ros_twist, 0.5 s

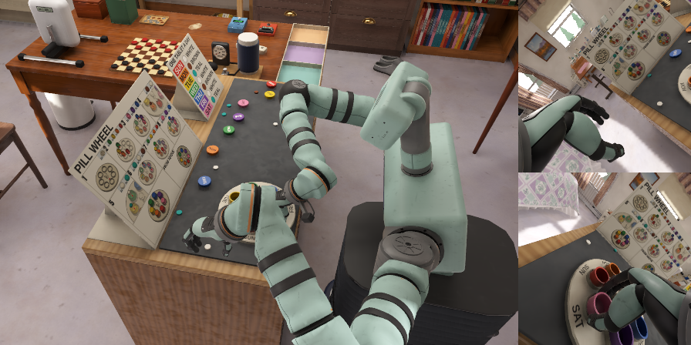R 427 78 42, 1 0 -100, 100 -6 1, 33, tips 12 15 104, 18 60 106, 4 62 105. L 510 300 209, 0 0 -100, -100 7 0, 45, tips 13 -11 105, 18 -69 106, 3 -68 105. Camera 325 713 881, 15 -68 -72, -98 -22 1

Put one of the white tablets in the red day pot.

right_twist: {linear: {x: -0.001, y: 0.000, z: -0.004}, angular: {x: 0.00, y: 0.00, z: 0.00}}
right_gripper: {position: 0.045}
right_thumb: {thumb_x: 0.002, thumb_y: -0.009, thumb_z: 0.000}
right_index: {index_x: 0.000, index_y: 0.016, index_z: 0.000}
right_middle: {middle_x: 0.000, middle_y: 0.012, middle_z: 0.000}
left_twist: {linear: {x: 0.000, y: 0.000, z: 0.000}, angular: {x: 0.00, y: 0.00, z: 0.00}}
left_gripper: {position: 0.046}
left_thumb: {thumb_x: 0.000, thumb_y: 0.000, thumb_z: 0.000}
left_index: {index_x: 0.000, index_y: 0.000, index_z: 0.000}
left_middle: {middle_x: 0.000, middle_y: 0.000, middle_z: 0.000}
